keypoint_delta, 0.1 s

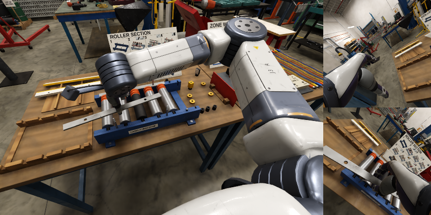R -156 361 340, 0 100 0, -46 0 89, 20, tips 14 30 124, 24 64 125, 6 65 126, -10 43 56, -22 42 51. L -530 170 89, -19 91 38, 41 42 -81, 96, tips 15 12 123, 21 -106 124, 4 -106 125, -13 -107 122, -28 -104 102. Base. Camera 543, 0 72 69, 100 0 0

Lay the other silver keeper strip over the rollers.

R501499500493501513506501487t501509498i499496499m500495498r500500500l500500500 L502499500498501500499500500 B500500449
